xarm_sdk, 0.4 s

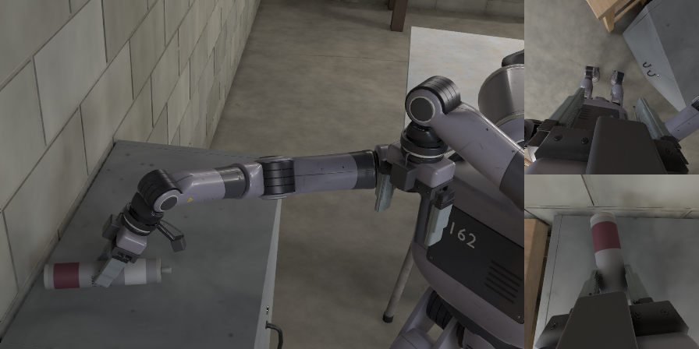R 669 -460 58, 46 -26 -85, -50 -86 -1, 47. L 340 -40 300, 0 0 -100, 0 -100 0, 94. Camera 1081 465 935, -54 -64 -55, -78 62 5
right.set_servo_cartesian([669.1, -460.3, 58.4, -179.3, -31.5, -30.7])
right.set_gripper_position(423)
left.set_servo_cartesian([339.8, -40.0, 300.4, 180.0, 0.1, 0.1])
left.set_gripper_position(850)

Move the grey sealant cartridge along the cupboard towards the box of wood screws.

right.set_servo_cartesian([668.9, -460.6, 42.4, -178.7, -31.6, -31.1])
right.set_gripper_position(550)
left.set_servo_cartesian([339.2, -39.8, 300.5, 180.0, 0.0, 0.2])
